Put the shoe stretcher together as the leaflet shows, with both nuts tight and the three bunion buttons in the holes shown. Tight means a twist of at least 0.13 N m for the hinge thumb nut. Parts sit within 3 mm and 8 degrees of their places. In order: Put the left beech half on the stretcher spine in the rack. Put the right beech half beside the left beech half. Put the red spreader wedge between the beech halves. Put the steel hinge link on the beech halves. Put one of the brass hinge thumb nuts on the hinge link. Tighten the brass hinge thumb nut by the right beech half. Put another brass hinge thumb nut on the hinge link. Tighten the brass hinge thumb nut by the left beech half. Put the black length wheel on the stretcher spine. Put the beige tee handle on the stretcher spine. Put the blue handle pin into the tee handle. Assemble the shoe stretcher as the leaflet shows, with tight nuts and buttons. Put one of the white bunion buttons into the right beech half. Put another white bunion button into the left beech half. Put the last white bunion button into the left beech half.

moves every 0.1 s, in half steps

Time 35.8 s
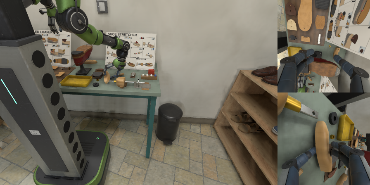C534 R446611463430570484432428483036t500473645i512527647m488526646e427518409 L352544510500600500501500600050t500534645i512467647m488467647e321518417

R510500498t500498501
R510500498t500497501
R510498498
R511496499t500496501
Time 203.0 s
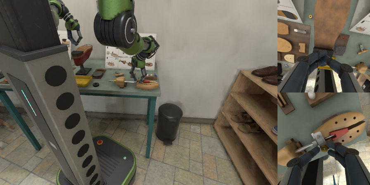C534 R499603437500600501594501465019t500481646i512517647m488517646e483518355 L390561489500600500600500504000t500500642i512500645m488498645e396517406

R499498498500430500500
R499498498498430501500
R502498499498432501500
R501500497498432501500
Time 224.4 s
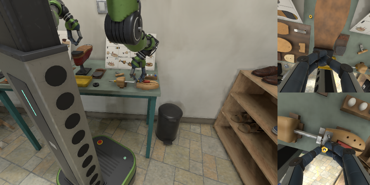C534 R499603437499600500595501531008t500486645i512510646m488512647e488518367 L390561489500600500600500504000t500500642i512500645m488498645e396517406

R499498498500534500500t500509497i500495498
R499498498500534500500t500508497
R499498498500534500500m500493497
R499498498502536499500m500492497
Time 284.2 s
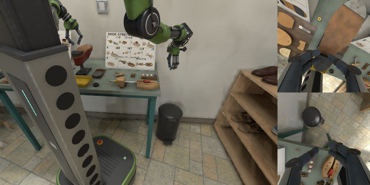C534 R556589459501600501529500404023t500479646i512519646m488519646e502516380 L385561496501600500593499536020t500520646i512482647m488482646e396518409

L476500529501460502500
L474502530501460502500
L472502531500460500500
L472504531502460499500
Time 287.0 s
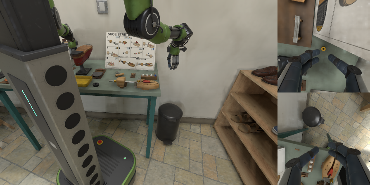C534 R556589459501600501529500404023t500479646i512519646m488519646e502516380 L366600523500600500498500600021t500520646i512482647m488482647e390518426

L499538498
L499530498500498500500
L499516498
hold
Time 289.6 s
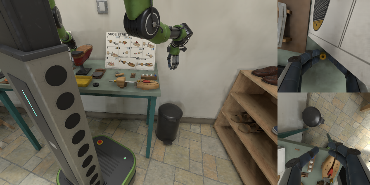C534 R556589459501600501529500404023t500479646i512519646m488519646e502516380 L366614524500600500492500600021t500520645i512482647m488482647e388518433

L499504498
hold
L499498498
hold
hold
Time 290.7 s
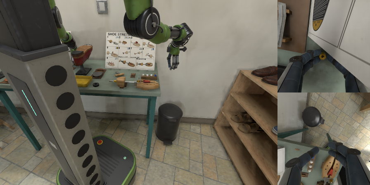C534 R556589459501600501529500404023t500479646i512519646m488519646e502516380 L366614524500600500492500600013t500516645i512485647m488485647e388518433

Lt500495500i500505500m500505500
Lt500495500i500505500m500505500
L500502496500500500500t500499500i500503500m500505500
Lt500498499i500502499m500501499
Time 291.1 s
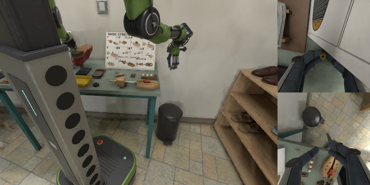C534 R556589459501600501529500404023t500479646i512519646m488519646e502516380 L366613524500600500492500600010t500515646i512488647m488488647e388518433

Lt500494497i500504498m500503498
Lt500490496i500506497m500505497
hold
Lm500506498
Li500506498
hold
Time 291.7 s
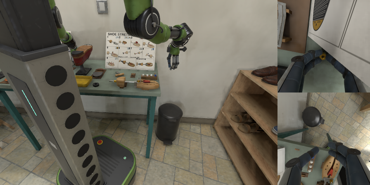C534 R556589459501600501529500404023t500479646i512519646m488519646e502516380 L366614524500600500492500600008t500513645i512488646m488488646e388518433

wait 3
L499496498
L501490497
L499478498
L499466498
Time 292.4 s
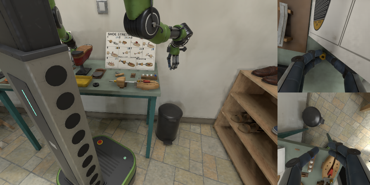C534 R556589459501600501529500404023t500479646i512519646m488519646e502516380 L366612524500600500492500600008t500513645i512488647m488488646e389518432

L497446499
L496426500
L495406498500504500500
L494394496500508500500
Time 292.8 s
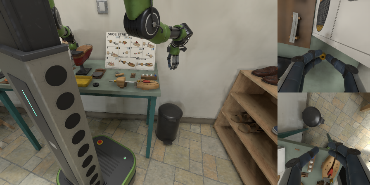C534 R556589459501600501529500404023t500479646i512519646m488519646e502516380 L365600524500600500493500600008t500513645i512488647m488488646e390518427

L496388495500514500500
L497388495500518500500
L503392488499528498500
L510398478499536498500
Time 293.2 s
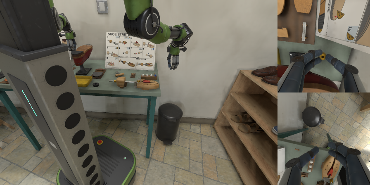C534 R556589459501600501529500404023t500479646i512519646m488519646e502516380 L365581523500600501504499600008t500513645i512488647m488488646e391518423

L513412470500542500500
L514428465498544501500
L518450463498546501500
L522466466499546498500
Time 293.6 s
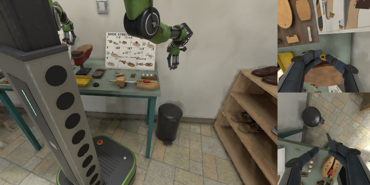C534 R556589459501600501529500404023t500479646i512519646m488519646e502516380 L368567517499600500530500595008t500513645i512488647m488488646e392518419

L526478466499546498500
L529482467499546498500
L532484465499544498500
L531488466499542498500
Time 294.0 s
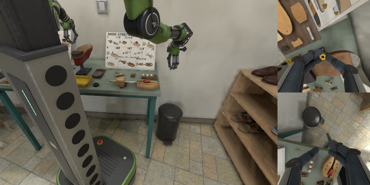C534 R556589459501600501529500404023t500479646i512519646m488519646e502516380 L373563512500600500556500583007t500513645i512488647m488488646e393518416

L521492475500528500500
L509496487500514500500
hold
hold
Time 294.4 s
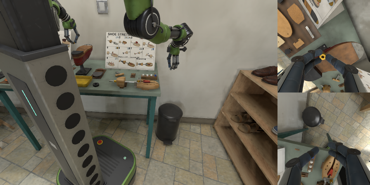C534 R556589459501600501529500404023t500479646i512519646m488519646e502516380 L376562509500600501566500575007t500513645i512488647m488488646e394518415

hold
L514498487497516499500
L530496475497532499500
L544496466500542500500t500493497i500507497m500507497
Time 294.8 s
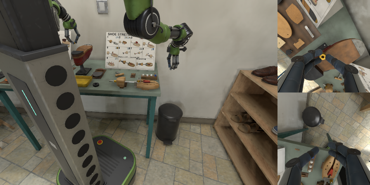C534 R556589459501600501529500404023t500479646i512519646m488519646e502516380 L378562507500600499572500569007t500513645i512488647m488488646e394518414

L548498465500544500500
L549500464500544500500
L551500463499546498500
L553500462499546498500
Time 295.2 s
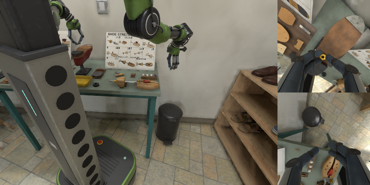C534 R556589459501600501529500404023t500479646i512519646m488519646e502516380 L387562501500600500588500547007t500513645i512488646m488488646e395518410

L555500461499546498500
L557500460500544500500
L557500462500544500500
L558504464499544498500
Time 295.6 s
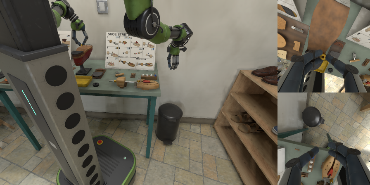C534 R556589459501600501529500404023t500479646i512519646m488519646e502516380 L397562494499600500598501520007t500513645i512489646m488488646e394517406

L557510467499546498500
L558516469499546498500
L558520469499544498500
L558524469499544498500
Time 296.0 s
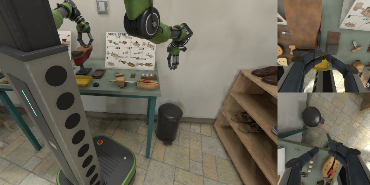C534 R556589459501600501529500404023t500479646i512519646m488519646e502516380 L408565489499600499600501492007t500513645i512489646m488488646e392517404

L557528467499544498500
L557530467500546500500
L560530468500546500500
L563530469499544498500
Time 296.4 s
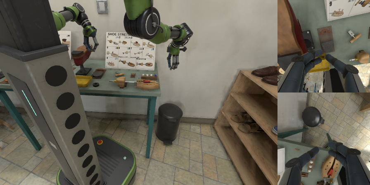C534 R556589459501600501529500404023t500479646i512519646m488519646e502516380 L419570483499600500593501464007t500513645i512489646m488488646e389517404

L563528469499544498500
L562526467499544498500
L564524468499546498500
L564524468499544498500
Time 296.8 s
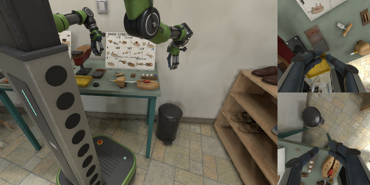C534 R556589459501600501529500404023t500479646i512519646m488519646e502516380 L431575477499600500580501440007t500513645i512489646m488488646e387517407

L566526467499544498500
L566530467499544498500
L568532466499546498500
L570532465499546498500
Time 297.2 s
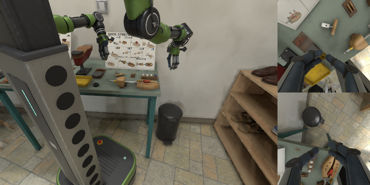C534 R556589459501600501529500404023t500479646i512519646m488519646e502516380 L443581472499600500560500420007t500513645i512489646m488488646e387518413

L570530465501546497500
L570528465499544498500
L570524465499544498500
L570520465499544498500
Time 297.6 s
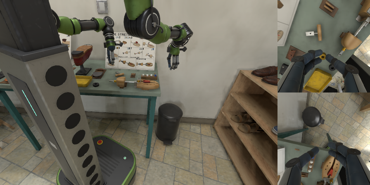C534 R556589459501600501529500404023t500479646i512519646m488519646e502516380 L456586466499600500535500406007t500513645i512489646m488488646e391518420

L567516464499544498500
L568514466500544500500
L569512468500546500500
L571510467499546498500
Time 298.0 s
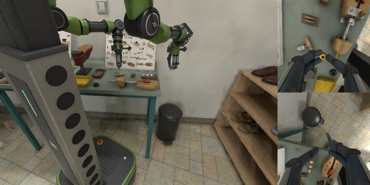C534 R556589459501600501529500404023t500479646i512519646m488519646e502516380 L469589460499600500508501400007t500513645i512489646m488488646e400518426

L571510467499546498500
L573512466499544498500
L573512466500544500500
L574514464500544500500
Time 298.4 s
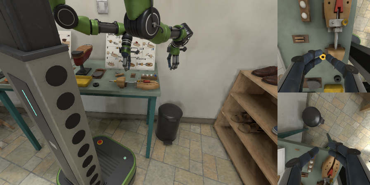C534 R556589459501600501529500404023t500479646i512519646m488519646e502516380 L482592454499600501480500402007t500513645i512489646m488488646e412516431

L576514460499544498500
L576516460499542498500
L572518465499538498500
L556522474500530500500
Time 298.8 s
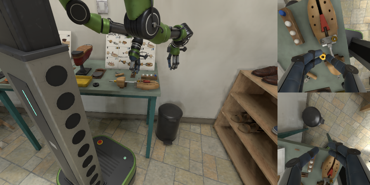C534 R556589459501600501529500404023t500479646i512519646m488519646e502516380 L496595447500600500455500411007t500513645i512489646m488489646e428510434

L538522487500520500500
L519516493500510500500
hold
L497500499499502498500
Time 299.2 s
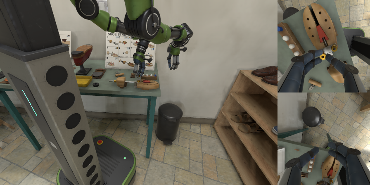C534 R556589459501600501529500404023t500479646i512519646m488519646e502516380 L501599445499600501447500415007t500513645i512489646m488489646e437506435

L497498499
hold
hold
hold
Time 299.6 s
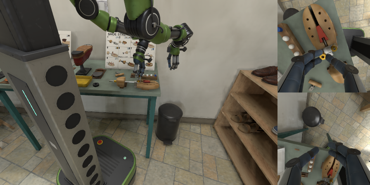C534 R556589459501600501529500404023t500479646i512519646m488519646e502516380 L501599445500600500446500416007t500513645i512489646m488489646e436506435

L499500498
L499502498
hold
L498502501
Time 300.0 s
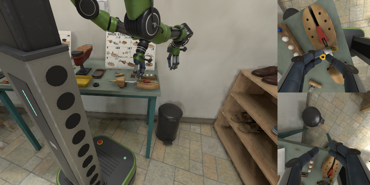C534 R556589459501600501529500404023t500479646i512519646m488519646e502516380 L501599445500600500446500416007t500513645i512489646m488489646e437506435

L500502500
L500502500
L499502498
L497502499
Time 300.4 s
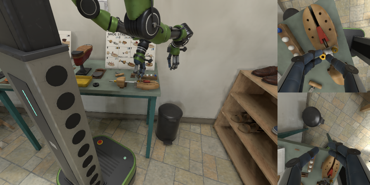C534 R556589459501600501529500404023t500479646i512519646m488519646e502516380 L502600445500600500446500416005t500512644i512489646m488489646e438505436

L497502499
L497502499t500496499i500506498
L497504499t500497499m500503499
hold
